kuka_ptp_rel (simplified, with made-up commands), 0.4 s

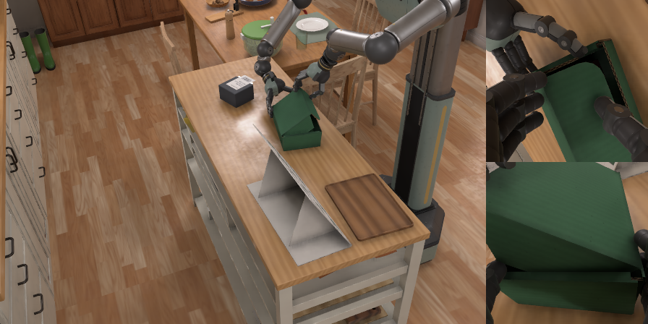R joints 53 39 -91 61 -28 55 129, 528 -106 71, -6 95 -32, 98 -1 -21, 126, tips 0 -70 145, 23 70 146, 0 73 145, -23 74 144. L joints 81 23 -107 115 -47 -36 124, 467 -51 154, 36 -38 -85, -60 60 -52, 49, tips 0 37 146, 23 -27 145, 0 -30 147, -23 -31 146. Torso joints 924. Base. Camera 1268 1581 1259, -23 -74 -63, -93 35 -7

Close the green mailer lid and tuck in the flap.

R: PTP_REL {A1 4.49, A2 -4.25, A3 -7.07, A4 -7.25, A5 -2.40, A6 8.02, A7 -3.33}
R: GRIP(109.8)
R: SET_index({index_x 0.0, index_y -1.1, index_z 0.0})
R: SET_middle({middle_x 0.0, middle_y -4.3, middle_z 0.8})
R: SET_ring({ring_x 0.0, ring_y -5.3, ring_z 1.6})
L: PTP_REL {A1 -3.37, A2 4.15, A3 -2.89, A4 3.04, A5 11.84, A6 -6.32, A7 -9.72}
L: GRIP(38.3)
L: SET_thumb({thumb_x 0.0, thumb_y -9.3, thumb_z -2.3})
L: SET_index({index_x 0.0, index_y 2.8, index_z -0.7})
L: SET_middle({middle_x 0.0, middle_y 3.6, middle_z -1.4})
L: SET_ring({ring_x 0.0, ring_y 3.2, ring_z -1.0})
